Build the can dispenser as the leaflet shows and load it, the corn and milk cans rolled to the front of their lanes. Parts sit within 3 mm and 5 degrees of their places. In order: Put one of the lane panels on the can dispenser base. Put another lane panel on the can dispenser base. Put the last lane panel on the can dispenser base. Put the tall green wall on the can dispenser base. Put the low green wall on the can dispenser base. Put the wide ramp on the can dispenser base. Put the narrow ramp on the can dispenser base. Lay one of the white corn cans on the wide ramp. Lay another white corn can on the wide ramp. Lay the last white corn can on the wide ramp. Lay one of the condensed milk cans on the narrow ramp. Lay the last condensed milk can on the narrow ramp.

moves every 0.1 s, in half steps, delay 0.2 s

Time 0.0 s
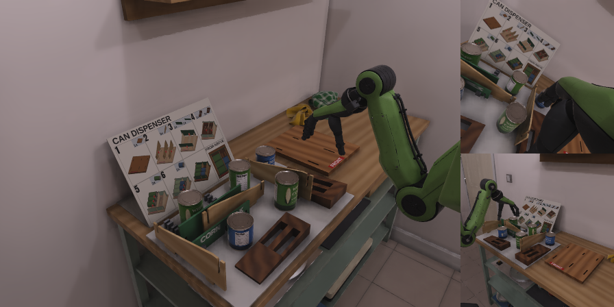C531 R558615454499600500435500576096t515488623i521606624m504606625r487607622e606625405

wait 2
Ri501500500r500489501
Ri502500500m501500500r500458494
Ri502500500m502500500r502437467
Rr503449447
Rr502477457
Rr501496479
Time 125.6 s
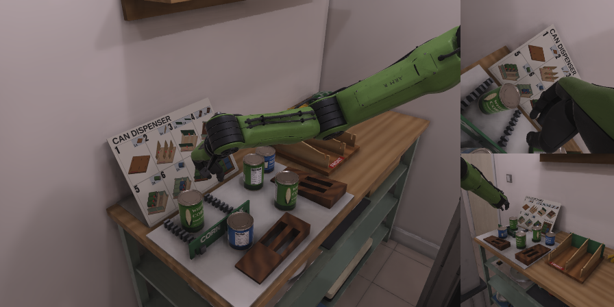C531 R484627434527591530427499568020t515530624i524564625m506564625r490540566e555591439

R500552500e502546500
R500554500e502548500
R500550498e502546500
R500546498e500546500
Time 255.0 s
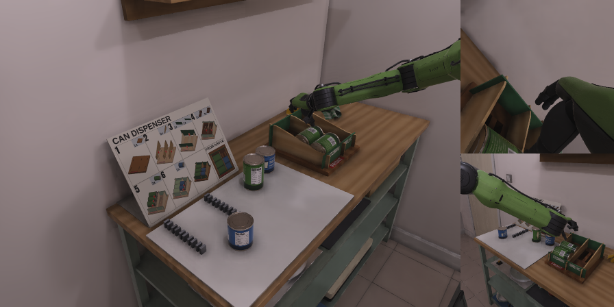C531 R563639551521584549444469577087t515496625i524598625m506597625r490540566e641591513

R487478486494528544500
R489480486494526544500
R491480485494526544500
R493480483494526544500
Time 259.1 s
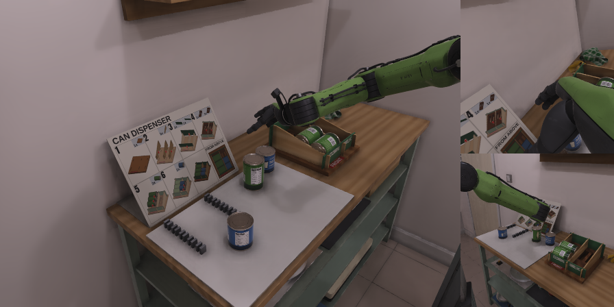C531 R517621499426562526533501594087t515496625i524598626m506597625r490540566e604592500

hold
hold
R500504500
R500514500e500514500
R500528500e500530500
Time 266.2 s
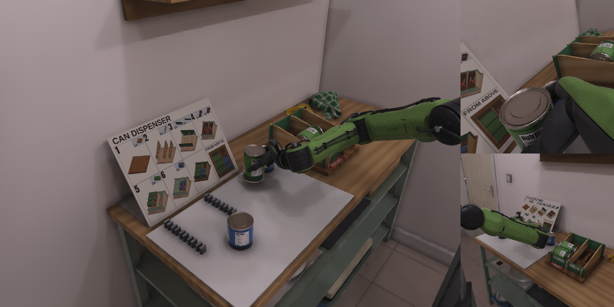C531 R517655499425561526533500594067t514506625i523587625m506588625r490538559e604625500

R502450500e498454500
R502450500e500454500
R502450500e500454500
R502452500e500456500
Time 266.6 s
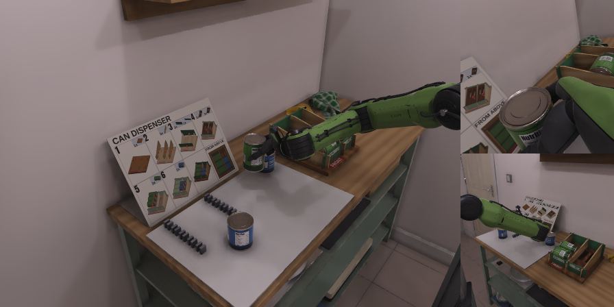C531 R516646499425561526534500594067t514506625i523587625m506588625r490538559e604618500

R502450500e498454500
R504450499e500454500
R504452499e500454500
R502450500e500456500
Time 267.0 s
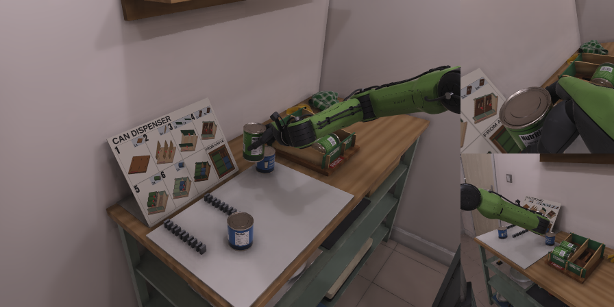C531 R516635499425561527534500594067t514506625i523587625m506588625r490538559e604605500

R502450500e498456500
R502452500e500456500
R502450500e500456500
R502450498e498456500
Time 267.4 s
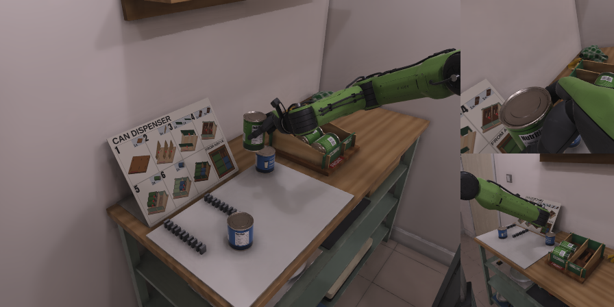C531 R517625499425561527534500594067t514506625i523587625m506588625r490538559e604595500

R502452498e500456500
R504460499e502458500
R504468499e502464500
R502478500e502480500
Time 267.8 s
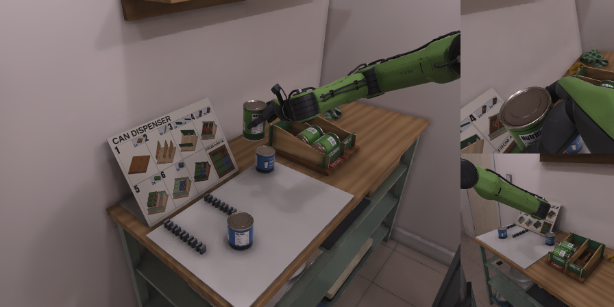C531 R516616499425561526533500594067t514506625i523587625m506588625r490538559e604588500

hold
hold
hold
R501496496
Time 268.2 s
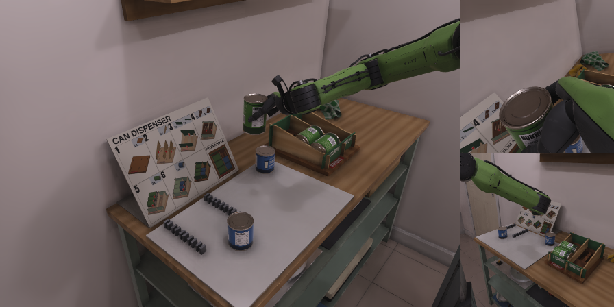C531 R517612499425561526533501594067t514506625i523587625m506588625r490538559e604583500

hold
hold
R496500501504494491500
R492504501509488480500
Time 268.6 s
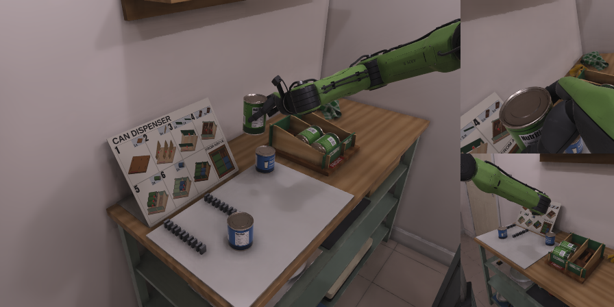C531 R517612499425561526533501594067t514506625i523587625m506588625r490538559e604583500

R488508502513482473500
R485508505516478467500
R485508505516478465500
R487508504516478465500
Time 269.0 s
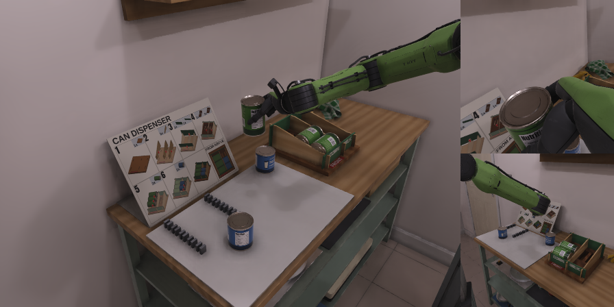C531 R515614500433571524523489597067t514506625i523587625m506588625r490538559e603583499

R487508504516476465500
R487508506516476465500
R489510506516476465500
R489510506516474465500
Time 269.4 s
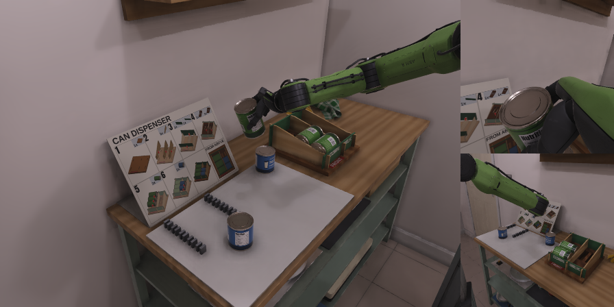C531 R512616501448582523504475597067t514505625i523587625m506588625r490538559e602585498

R489508506516474465500
R489508508516474465500
R491508508516476465500
R491508508516476465500
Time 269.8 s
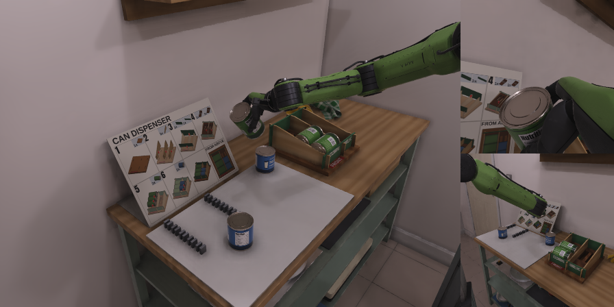C531 R509620503470592526475466591067t515505625i523587625m506587625r490538559e599587495

R491508508514474465500
R493508507514474465500
R493506507514474467500
R494506509514474465500
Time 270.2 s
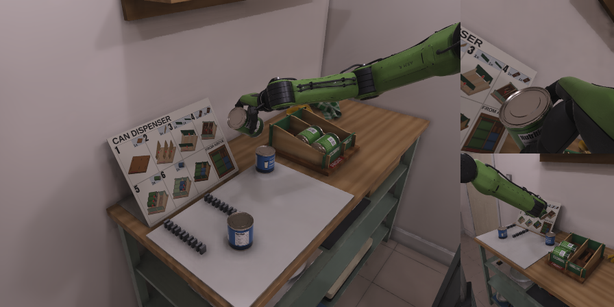C531 R507622505487594532453466581067t516505625i523587625m506587625r490538559e597588493

R494508509514474465500
R494508509514472465500
R494506509514472465500
R496506511514474465500
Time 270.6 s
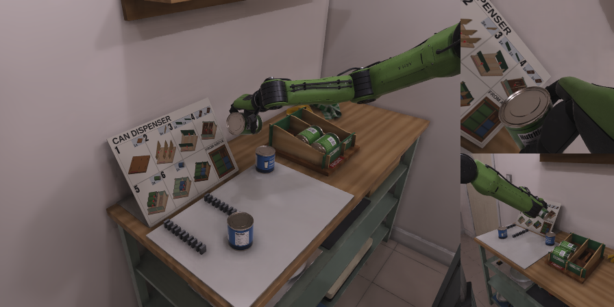C531 R505625508506590542428475565067t516505625i523587625m506587625r490538559e594590490

R498508511514474465500
R497506509512474467500
R497504507512478474500
R497502505509484480500
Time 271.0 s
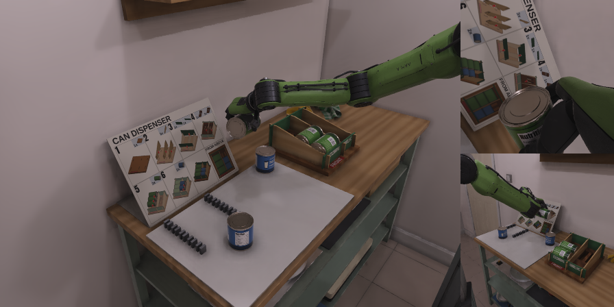C531 R505627510518583552414488549067t517505625i524587625m506587625r490538559e592591488

R500500502504492489500
hold
hold
hold
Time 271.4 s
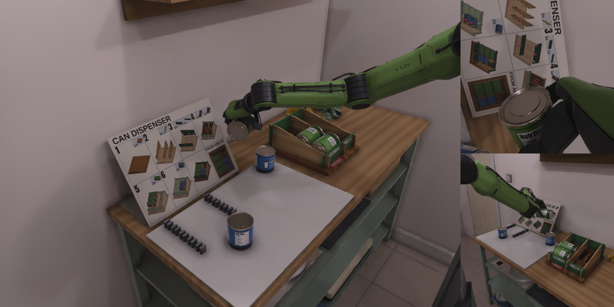C531 R504629512524577560407499538067t517505625i524587625m506587625r490538559e590592486

hold
R501494496
hold
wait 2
B500500496
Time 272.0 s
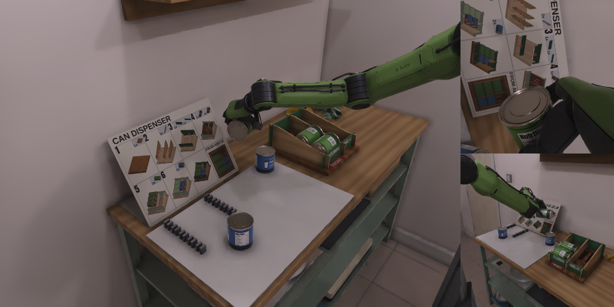C531 R504628512524577560407499538067t517505625i524587625m506587625r490538559e590592486

B500500484
B500500467
R502496502 B500500451
R505496503 B500500440
B500500433
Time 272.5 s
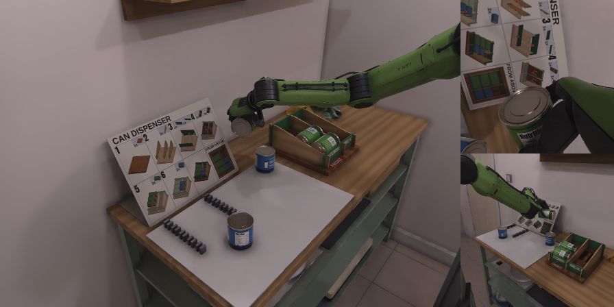C531 R510628518527577559409499542067t517505625i524587625m506587625r490538559e594592489

R502496498500500500500 B500500432
B500500436
B500500445
B500500458
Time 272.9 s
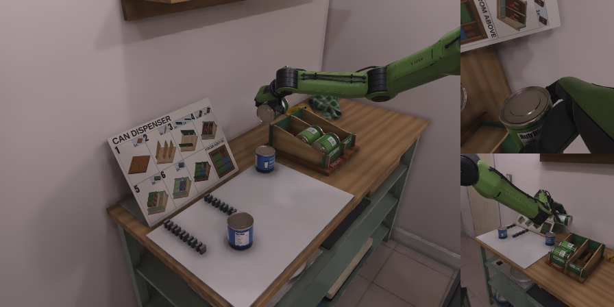C531 R540628549539577551420499561067t517505625i524587625m506587625r490538559e618592503

B500500474
R497496496
R495496495
R497494494
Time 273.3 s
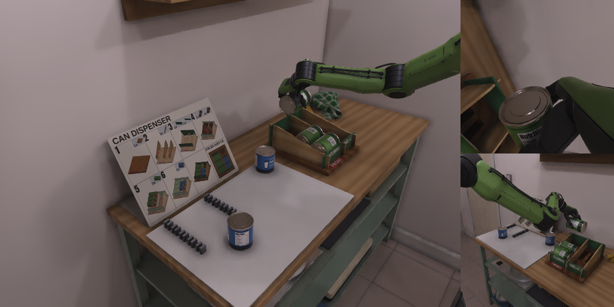C531 R557628561544577547427499569067t517505625i524587625m506587625r490538559e627592506

hold
hold
hold
hold
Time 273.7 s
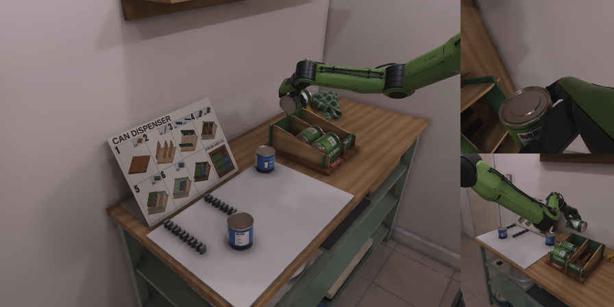C531 R556628560544577547427499569067t517505625i524587625m506587625r490538559e627592506

hold
R498470502504500497500
R497450509505500495500
R497458507
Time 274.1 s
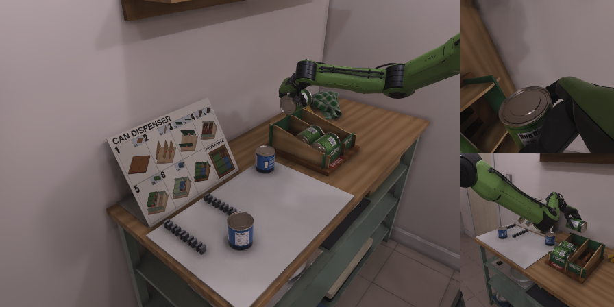C531 R556628560544576547427500569067t517505625i524587625m506587625r490538559e627591506

hold
hold
hold
hold
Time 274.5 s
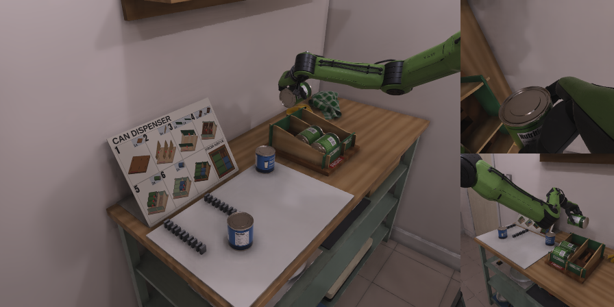C531 R556621562546575549427500569067t517505625i524587625m506587625r490538559e626590507

hold
R502504498e502508502
R500520498e502524502
R500538498e502538500
R500548498e502544500
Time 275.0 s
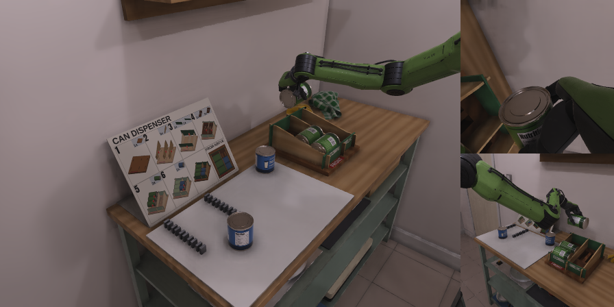C531 R556623562546575549427499569067t517505625i524587625m506587625r490538559e626590507

R500548498e502546500
R500546498e502546500
R499544496e500544500
R499542496502500500500e500544500
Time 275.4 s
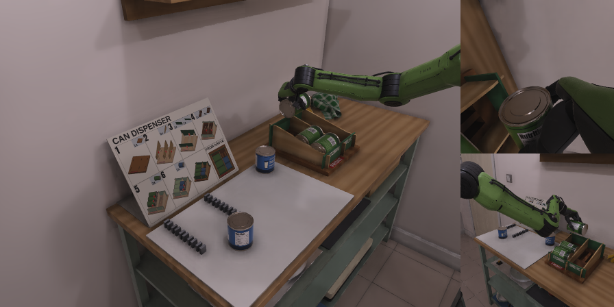C531 R556635562545575549427500569067t517505625i524587625m506587625r490538559e626602507

R498536498e500542502
R498526498e498538502
R500510498
hold
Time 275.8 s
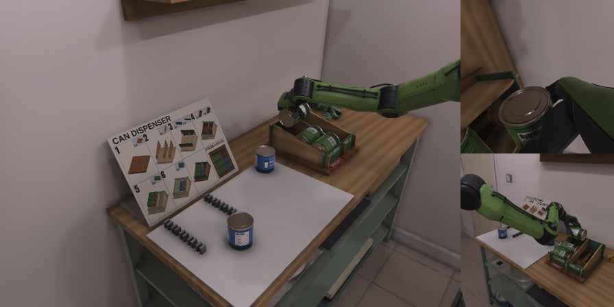C531 R556643562545575549427499568067t517505625i524587625m506587625r490538559e626609507

hold
hold
hold
hold
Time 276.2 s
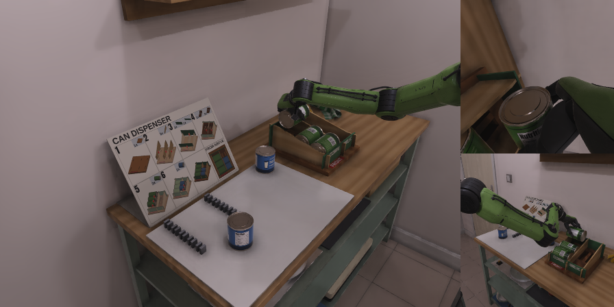C531 R556643562545574549427499569067t517505625i524587625m506587625r490538559e626612507

R500506498e500510500
R499522496e500526500
R500536498e500538500
R500538498e500540500
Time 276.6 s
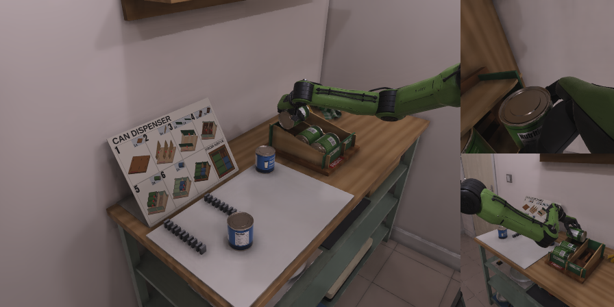C531 R556645562545574549427499569067t517505625i524587625m506587625r490538559e626613507

R500530498e500534500
R500514498
hold
hold
